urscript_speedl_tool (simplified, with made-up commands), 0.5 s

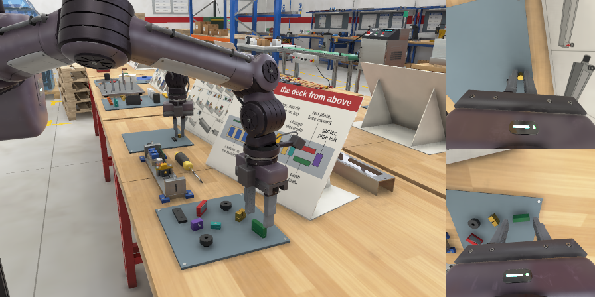R 73 377 647, 0 100 0, 53 0 -85, 52. L -168 408 1306, 1 100 0, 99 -1 12, 13. Base. Camera 1329, 0 34 94, 100 0 0

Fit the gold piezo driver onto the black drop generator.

right: speedl(in_tool([0.000, 0.000, 0.000, 0.00, 0.00, 0.00]), a=5)
right: rq_move(134)
left: speedl(in_tool([-0.028, -0.005, -0.040, 0.00, 0.00, -0.02]), a=5)
left: rq_move(254)
set_base([0.000, 0.000, 0.000])
